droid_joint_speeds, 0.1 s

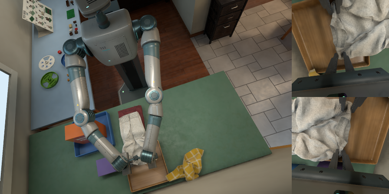R joints 72 10 -83 41 75 -77 -58, 788 -135 42, 3 0 -100, 100 0 3, 15. L joints 73 -7 -85 21 77 -75 -62, 792 28 40, 3 0 -100, -100 0 -3, 23. Torso joints 769. Base. Camera 849 158 1244, -40 -5 -91, 23 96 -16

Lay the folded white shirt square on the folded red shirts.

[0.13, 0.10, -0.04, 0.24, 0.04, -0.10, 0.14, 0.79, 0.11, 0.30, -0.03, 0.71, -0.08, -0.14, 0.41, 0.80, -0.009, 0.000, 0.000, 0.00]
